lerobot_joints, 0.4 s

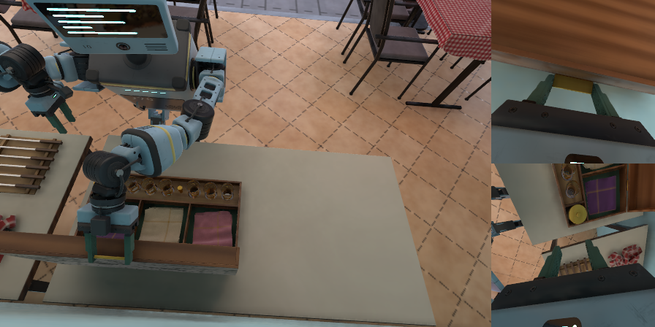R joints 146 44 -72 118 116 -105 -10, 393 -174 343, 17 7 -98, 98 0 17, 46. L joints 138 3 -75 36 62 -74 -147, 788 107 389, 73 0 -68, 0 100 0, 70. Torso joints 367. Base. Camera 883 381 1022, -50 3 -86, -5 100 6
{"right_j1.pos": 146.3, "right_j2.pos": 44.4, "right_j3.pos": -72.3, "right_j4.pos": 117.5, "right_j5.pos": 115.9, "right_j6.pos": -105.4, "right_j7.pos": -10.3, "right_grip.pos": 42, "left_j1.pos": 137.7, "left_j2.pos": 3.4, "left_j3.pos": -75.1, "left_j4.pos": 36.4, "left_j5.pos": 62.0, "left_j6.pos": -73.9, "left_j7.pos": -146.8, "left_grip.pos": 64, "t1.pos": 367.5, "forward.pos": 0.0, "left.pos": 0.0, "turn_left.pos": 0.0}

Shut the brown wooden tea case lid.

{"right_j1.pos": 146.2, "right_j2.pos": 44.4, "right_j3.pos": -72.3, "right_j4.pos": 117.6, "right_j5.pos": 115.9, "right_j6.pos": -105.3, "right_j7.pos": -10.2, "right_grip.pos": 42, "left_j1.pos": 138.8, "left_j2.pos": 10.8, "left_j3.pos": -77.2, "left_j4.pos": 53.1, "left_j5.pos": 64.7, "left_j6.pos": -80.3, "left_j7.pos": -138.5, "left_grip.pos": 58, "t1.pos": 367.9, "forward.pos": 0.0, "left.pos": -0.1, "turn_left.pos": 0.0}
